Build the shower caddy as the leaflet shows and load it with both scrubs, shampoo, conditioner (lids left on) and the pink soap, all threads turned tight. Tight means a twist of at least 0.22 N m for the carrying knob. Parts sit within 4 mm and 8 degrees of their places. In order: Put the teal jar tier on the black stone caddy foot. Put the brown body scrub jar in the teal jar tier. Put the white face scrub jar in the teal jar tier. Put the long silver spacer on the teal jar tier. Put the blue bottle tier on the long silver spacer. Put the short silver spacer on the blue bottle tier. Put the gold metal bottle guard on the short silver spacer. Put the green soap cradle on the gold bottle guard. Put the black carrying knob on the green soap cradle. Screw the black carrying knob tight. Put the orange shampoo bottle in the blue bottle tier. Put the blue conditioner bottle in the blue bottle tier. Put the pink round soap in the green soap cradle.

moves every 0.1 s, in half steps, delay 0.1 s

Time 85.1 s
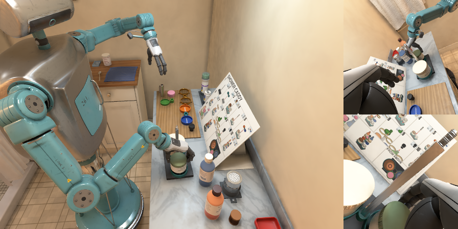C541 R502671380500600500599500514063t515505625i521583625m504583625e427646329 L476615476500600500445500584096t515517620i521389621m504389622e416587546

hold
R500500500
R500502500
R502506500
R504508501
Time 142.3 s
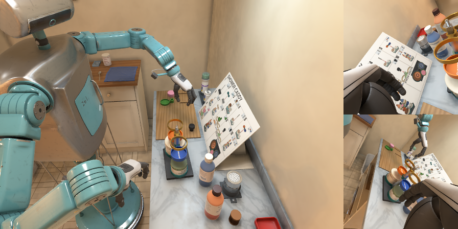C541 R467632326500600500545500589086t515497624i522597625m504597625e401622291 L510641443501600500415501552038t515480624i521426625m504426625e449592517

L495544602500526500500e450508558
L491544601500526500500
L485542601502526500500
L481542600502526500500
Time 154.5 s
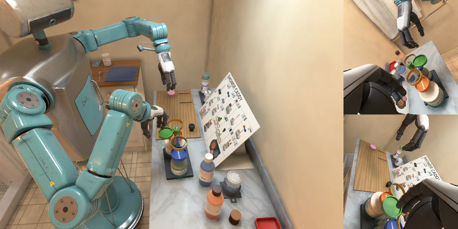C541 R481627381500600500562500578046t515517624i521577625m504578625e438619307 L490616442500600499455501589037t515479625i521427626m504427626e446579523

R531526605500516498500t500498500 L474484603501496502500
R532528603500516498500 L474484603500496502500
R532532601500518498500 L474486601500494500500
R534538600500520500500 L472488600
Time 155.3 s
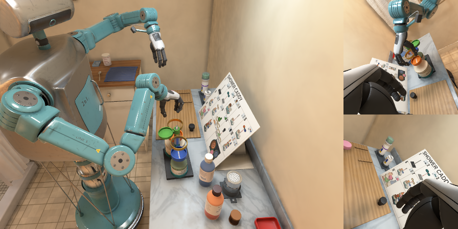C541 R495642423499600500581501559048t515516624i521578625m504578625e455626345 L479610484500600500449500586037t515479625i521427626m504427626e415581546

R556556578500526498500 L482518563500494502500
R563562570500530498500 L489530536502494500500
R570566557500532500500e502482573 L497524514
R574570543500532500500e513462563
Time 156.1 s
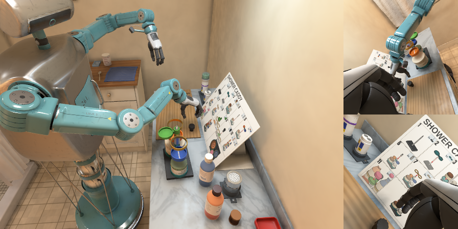C541 R520669445500600499598500519048t515516624i521578625m504578625e457618376 L475615496500600500445500584037t515479625i521427626m504427626e403582550

R505538497502508500500
R501514496
hold
hold
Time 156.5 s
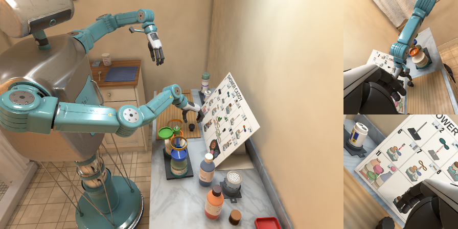C541 R521675445500600500599500514048t515516624i521578625m504578625e457617380 L475615496500600500445500584037t515479625i521427626m504427626e403582550

hold
R500522500500502500500e496500507
R500542500t500503500i500497500m500497500e494498515
R500548500t500504500i500498500m500499500e493498519
R500538500t501512498i500493499m500496499e494498517
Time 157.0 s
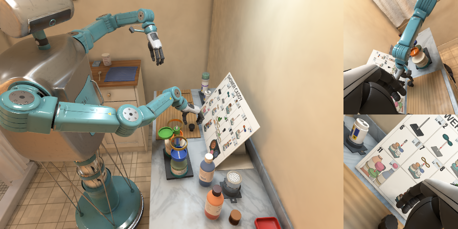C541 R521681445500600500599500513046t515517624i521577625m504577625e456617383 L475615496500600500445500584037t515479625i521427626m504427626e403582550

R500522498t500502500i500499500m500499500e498498510
Rt500509498i500493499m500496499e501500502
Rt499496501i500501501m500499501
Rt500499501i500499501m500498501 L500500500
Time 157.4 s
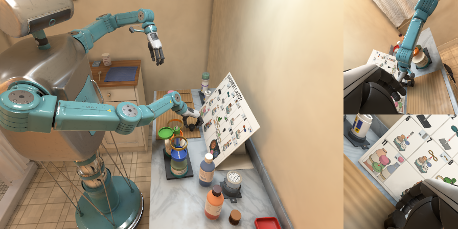C541 R521685445500600500599500513036t516523624i521573625m504575625e455617384 L475615496500600500445500584037t515479625i521427626m504427626e403582550

Rt500501501i500497500m500496500
Ri500494500m500494500
Rt500505500i500494500m500494500
Rt500501500i500501500m500495500
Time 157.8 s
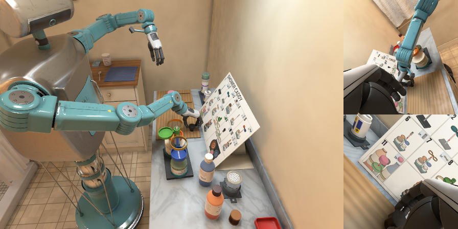C541 R521685445500600500599500513030t515524624i521569626m504569625e455617384 L475615496500600500445500584037t515479625i521427626m504427626e403582550

Ri500499500m500499500
Rt501510498i500493498m500497499
Rt501521494i499486496m500494497
Rt502524493i499485496m501493497
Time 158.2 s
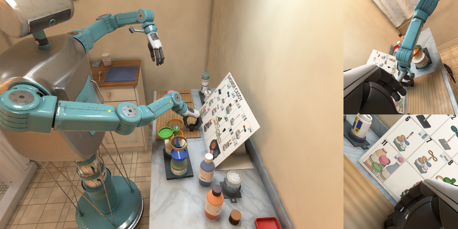C541 R521685445500600500599500513029t515524625i521568626m504568626e455617384 L475615496500600500445500584037t515479625i521427626m504427626e403582550

Ri499485496m501492497
Rt501518495i500488497m501494498
hold
hold
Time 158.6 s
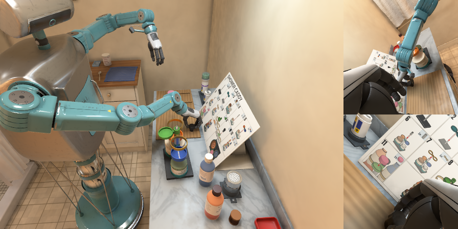C541 R521685444500600500599500513026t515526624i521567625m504567625e455617384 L475615496500600500445500584037t515479625i521427626m504427626e403582550

R500476500500494500500
R500448500500488500500
R502426499500478500500
R500416498500468500500e536456447
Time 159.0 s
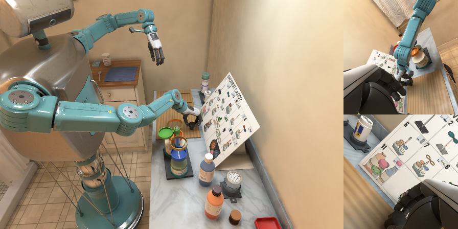C541 R521680445500600500599500517026t515526624i522567625m504567625e457616380 L475615496500600500445500584037t515479625i521427626m504427626e403582550

R498410493500464500500t502519494i499487496m500493498e538448441
R491410487500462500500e532450440
R487408476500462502500t502522493i498485495m500492497
R484406467500462502500t502524492i498484495m500491497
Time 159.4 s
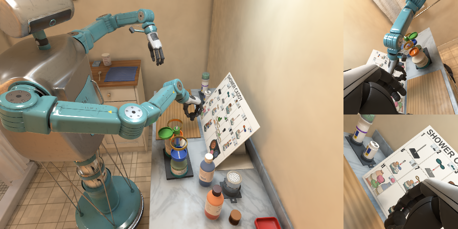C541 R520662443501600500592499540026t515526624i522566625m504567625e464607368 L475615496500600500445500584037t515479625i521427626m504427626e403582550

R482406458500462500500t503525492i499483495
R481406454500462500500
R480406449500462502500
R480408448500462502500
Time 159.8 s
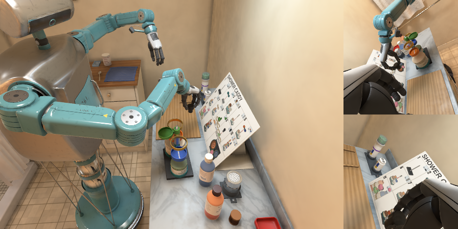C541 R517642435501600500577499563026t516526624i522566625m503567625e467598353 L475615496500600500445500584037t515479625i521427626m504427626e403582550

R481412444500462502500
R480418439500462502500
R478430431500462502500
R476442424500462500500
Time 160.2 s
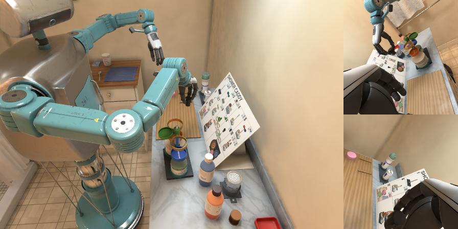C541 R512624424501600500557500582026t516526624i522566625m503567625e467591341 L475615496500600500445500584037t515479625i521427626m504427626e403582550

R470458416500464502500
R467472411500464502500
R465488411500462502500
R468502415500462502500
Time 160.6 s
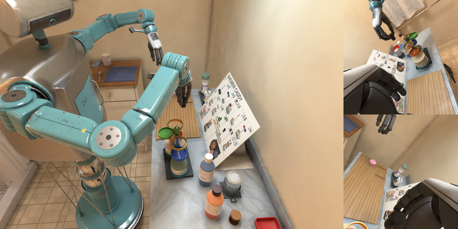C541 R506614407501600500533500594026t516526624i522566625m503567625e463589327 L475615496500600500445500584037t515479625i521427626m504427626e403582550

R475514436500462502500
R486522457500462502500
R493528478500464502500
R498532491500468502500t501519495i498488496m501494498
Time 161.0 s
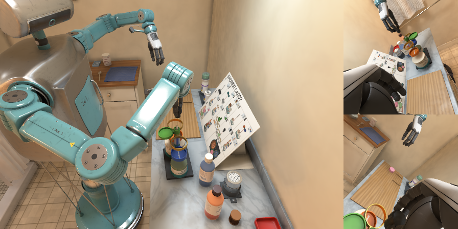C541 R501616393501600500506500600026t516526624i522566625m503567625e458592319 L475615496500600500445500584037t515479625i521427626m504427626e403582550

R500532498500476502500t501518495
R500530500500484502500
R500518500
hold
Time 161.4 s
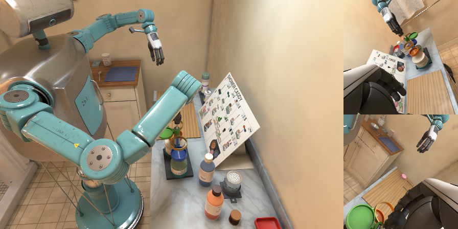C541 R500623392500600500488500599026t516526624i521566625m504567625e459596321 L475615496500600500445500584037t515479625i521427626m504427626e403582550

hold
R500502500
R500506500
R498510500
R499512498
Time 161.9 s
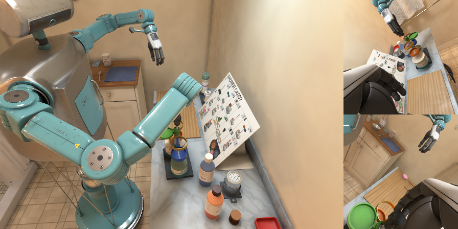C541 R500624392500600500487500599026t516526624i521566625m504567625e459596321 L475615496500600500445500584037t515479625i521427626m504427626e403582550

R499512498
R500512500500498502500
R500512500
R500512500500500500500
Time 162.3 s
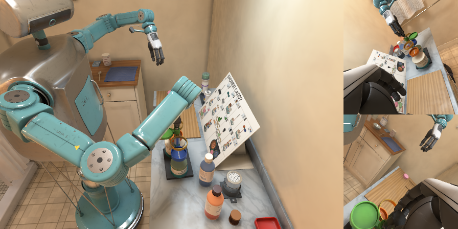C541 R500626392499600500487500599026t516526624i521566625m504567625e459598321 L475615496500600500445500584037t515479625i521427626m504427626e403582550

R500512500
R500508500
hold
hold
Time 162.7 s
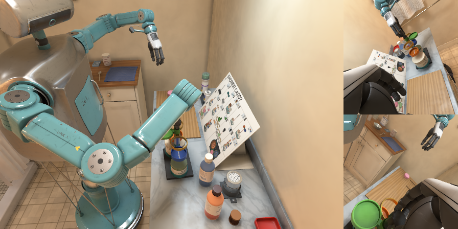C541 R500629392499600500487500599026t516526624i521566625m504567625e458599321 L475615496500600500445500584037t515479625i521427626m504427626e403582550

R500502500498544500500t500517495i500489497m501495498e483494469
R500502500498588500500t500515496i500490497
R500502498500608500500t500514497i499491498m500496499
R500502498500608500500t501515496i499490497m500494498
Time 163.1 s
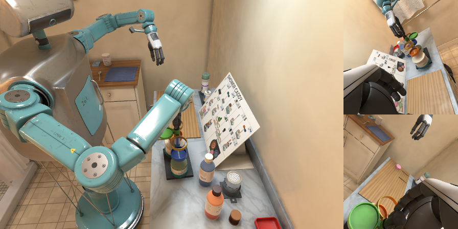C541 R500629392499600499526501597027t514526624i522567625m505568625e454597313 L475615496500600500445500584037t515479625i521427626m504427626e403582550

R500502498500610500500t502515496
R500502498500612500500
R501502496500614500500t502514496
R499502496498614500500t502511498i499492498m500495499
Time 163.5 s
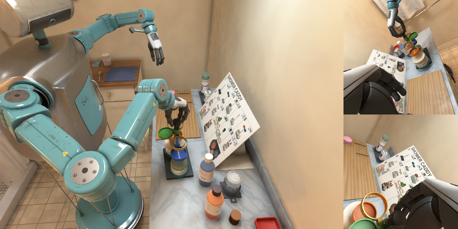C541 R500629392499600499581501559027t514526624i522567625m504568625e453597312 L475615496500600500445500584037t515479625i521427626m504427626e403582550

R499502496498614500500t500504499i500497499m500498499
R499502496498608500500t499499500i500499500m500501500e543486581
R500506498498574500500t499499500i500501500m500501500
R502508499498528500500t499498500m500501500
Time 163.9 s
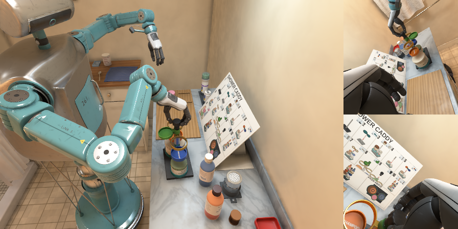C541 R501629392499600500597501478029t515525624i522569626m504569625e462595328 L475615496500600500445500584037t515479625i521427626m504427626e403582550

R502508499500466500500t500498500i500502500m500502500
R500504498500414500500t500496500i500504500m500504500
R500500500500388500500t500496500
R500498500502384500500e458494429
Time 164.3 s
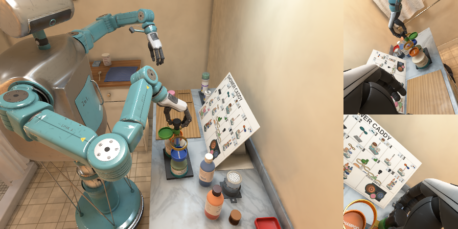C541 R501630392499600499600501510036t514522624i522572626m504572626e457596318 L475615496500600500445500584037t515479625i521427626m504427626e403582550

R500498500502386500500t500499500
R502496500502390499500i499500500
R502498500504392499500t501500500
R502498499504394501500
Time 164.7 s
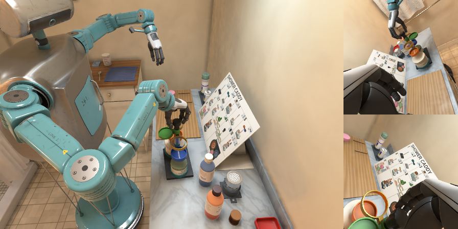C541 R501630392499600499562502578039t514520624i521573626m504574626e453595311 L475615496500600500445500584037t515479625i521427626m504427626e403582550

R502498500502392500500
R501500502500388500500
R500500502502384500500t500505500i500494500m500494500
R500500502502382500500
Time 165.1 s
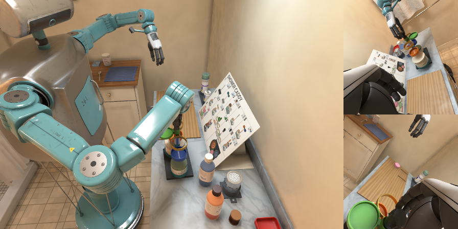C541 R501630392499600499489501599038t515520624i521573626m504573626e460597323 L475615496500600500445500584037t515479625i521427626m504427626e403582550

R500498500502432499500i500494500m500494500
R500498500499522498500t500499500i500494500m500494500e491496477
R499500498496590499500i500499500m500494500
R499500498498614500500m500494500
